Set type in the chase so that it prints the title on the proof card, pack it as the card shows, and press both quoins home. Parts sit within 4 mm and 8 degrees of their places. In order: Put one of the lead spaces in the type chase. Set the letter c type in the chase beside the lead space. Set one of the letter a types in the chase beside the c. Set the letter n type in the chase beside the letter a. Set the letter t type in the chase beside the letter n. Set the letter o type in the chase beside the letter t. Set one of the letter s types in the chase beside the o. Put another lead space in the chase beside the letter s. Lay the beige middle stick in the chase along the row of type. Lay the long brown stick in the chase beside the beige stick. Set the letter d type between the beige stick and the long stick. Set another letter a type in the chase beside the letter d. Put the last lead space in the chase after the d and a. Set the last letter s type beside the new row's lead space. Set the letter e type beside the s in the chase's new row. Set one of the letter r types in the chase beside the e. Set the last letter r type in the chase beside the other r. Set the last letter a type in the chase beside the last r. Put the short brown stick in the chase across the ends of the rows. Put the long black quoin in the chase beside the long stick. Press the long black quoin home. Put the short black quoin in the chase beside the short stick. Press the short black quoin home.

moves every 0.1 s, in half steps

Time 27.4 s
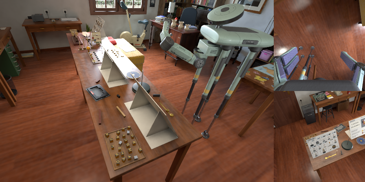C537 R580637647500600500498500600120e571602561

hold
R500500494500500502500
R499498484500500506500
R496496470499500512500
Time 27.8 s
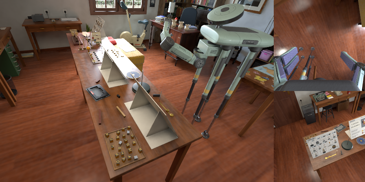C537 R580637645497600500498500600120e572602560

R495494456499500518500
R492492440499500524500
R491490426500500530500
R491488418498500532500
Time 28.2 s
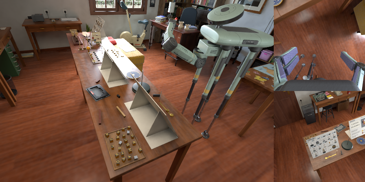C537 R579635632478598500498499600120e575600548

R491488416498500532500e535484420
R491490420498500530500
R491490424498498530500
R492492434498498526500
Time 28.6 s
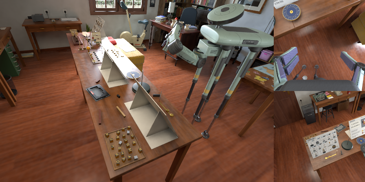C537 R577633615456590500498499600120e582598532

R492492442497500524500
R493494452499500518500
R494494460499500516500
R496496472499500512500
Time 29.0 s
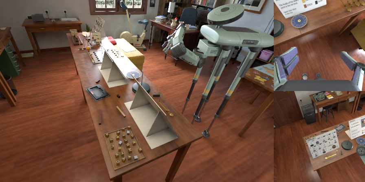C537 R575631606445583500498499600120e587600521

R499498480498500508500
R499498488
hold
R500500500
hold
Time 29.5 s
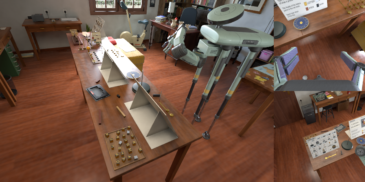C537 R575631604443582499498500600120e588601519

hold
B500501501
B499504503
B498509505
B497514508
